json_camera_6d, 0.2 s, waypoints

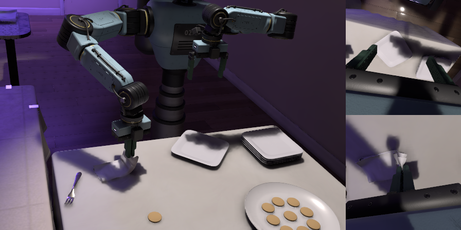R -137 122 1149, -11 86 51, 81 -22 54, 3. L 115 -143 1274, -11 86 49, 93 -9 37, 110. Camera 737, 11 -86 -49
{"right": {"position": [-0.137, 0.122, 1.149], "rotation": [-0.570, -0.470, 0.674, 0.815, -0.217, 0.538], "gripper": 0.003}, "left": {"position": [0.115, -0.143, 1.274], "rotation": [-0.361, -0.497, 0.789, 0.926, -0.092, 0.365], "gripper": 0.110}}

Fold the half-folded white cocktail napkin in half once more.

{"right": {"position": [-0.161, 0.114, 1.124], "rotation": [-0.569, -0.468, 0.676, 0.820, -0.261, 0.510], "gripper": 0.002}, "left": {"position": [0.115, -0.142, 1.273], "rotation": [-0.361, -0.497, 0.789, 0.926, -0.092, 0.365], "gripper": 0.110}}
